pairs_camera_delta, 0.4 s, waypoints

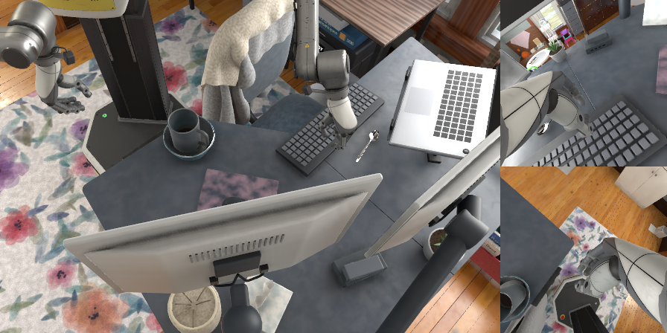R -424 -169 1034, 38 14 92, -63 76 15, 20, tips 16 33 135, 25 69 135, 7 69 135, -12 69 131. L 232 -76 1208, -19 49 85, -60 -74 30, 11, tips 16 -30 122, 18 -69 124, 6 -47 80, -10 -44 71. Camera 1095, 3 -48 -88

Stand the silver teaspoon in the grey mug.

R: position x=+0 y=+0 z=+0 grip=+1 thumb thumb_x=-1 thumb_y=+0 thumb_z=+0 middle middle_x=+0 middle_y=+0 middle_z=+0 ring ring_x=+0 ring_y=+0 ring_z=+0 | L: position x=+108 y=+3 z=+57 rotation rx=+2.1 ry=+1.5 rz=-18.1 grip=-2 thumb thumb_x=+0 thumb_y=-3 thumb_z=-1 index index_x=-1 index_y=+0 index_z=+0 middle middle_x=+0 middle_y=+0 middle_z=+1 ring ring_x=-1 ring_y=+0 ring_z=+0
